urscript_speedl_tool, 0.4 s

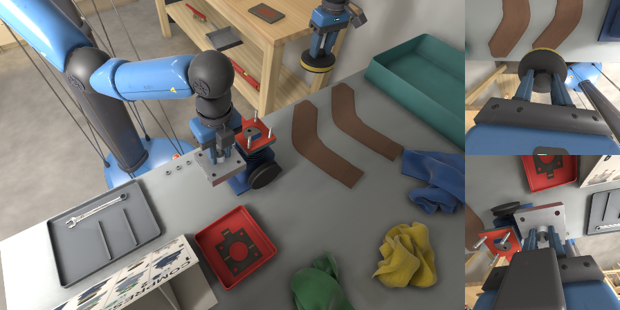R -31 506 353, 1 100 -1, -85 1 -53, 25. L 265 482 716, 0 100 0, -93 0 -37, 36. Base. Camera 1589, 0 82 57, 100 0 0

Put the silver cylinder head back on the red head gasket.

speedl(in_tool([-0.036, -0.140, -0.124, 0.16, 0.18, 0.01]), a=5) # right
rq_move(255) # right
speedl(in_tool([0.000, 0.000, 0.000, 0.00, 0.00, 0.00]), a=5) # left
rq_move(255) # left
set_base([0.000, 0.000, 0.000])
